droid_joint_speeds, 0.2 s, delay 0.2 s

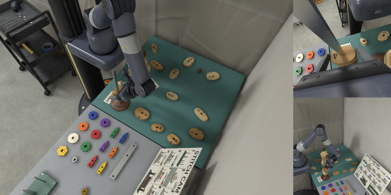R joints 25 53 93 -19 78 -15, 299 -187 119, -71 -2 -70, -3 100 0, 85. Torso joints 590. Base. Camera 727 -592 986, -28 44 -85, 84 55 1

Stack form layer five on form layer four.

[0.00, 0.00, 0.00, 0.00, 0.00, 0.00, 0.12, 0.000, 0.000, 0.000, 0.00]
